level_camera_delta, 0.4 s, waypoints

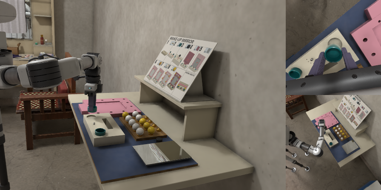R -212 398 1084, 0 100 -1, 3 1 100, 42. Base. Camera 501, 2 28 96, 100 -7 0

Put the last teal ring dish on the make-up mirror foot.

R496522508501501500496 B500500500
